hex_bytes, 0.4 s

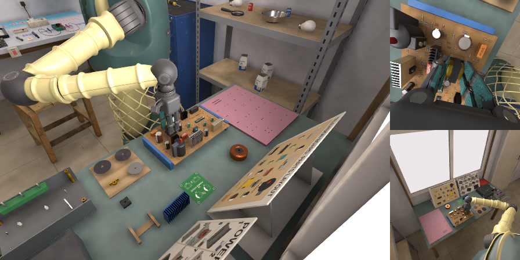R -102 553 628, 0 100 0, -69 0 73, 33. Base. Camera 629, 0 68 74, 100 0 0

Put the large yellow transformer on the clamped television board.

8107F5810800800800CA0800800800
